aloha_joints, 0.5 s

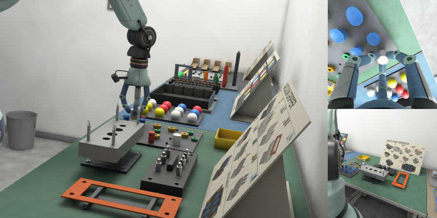R joints -35 38 98 -7 38 -61, 406 302 56, -1 0 -100, -20 98 0, 20, tips 0 -17 146, 16 9 146, -16 10 146. Torso joints 275. Base. Camera 529 -1017 401, -2 97 -24, 99 4 10
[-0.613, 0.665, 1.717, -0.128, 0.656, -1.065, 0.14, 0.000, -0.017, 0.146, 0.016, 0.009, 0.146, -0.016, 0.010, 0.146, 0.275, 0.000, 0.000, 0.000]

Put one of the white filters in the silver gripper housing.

[-0.491, 0.445, 1.872, -0.100, 0.711, -1.306, 0.03, 0.000, -0.003, 0.139, -0.002, -0.001, 0.135, 0.002, -0.001, 0.136, 0.275, 0.000, 0.000, 0.000]
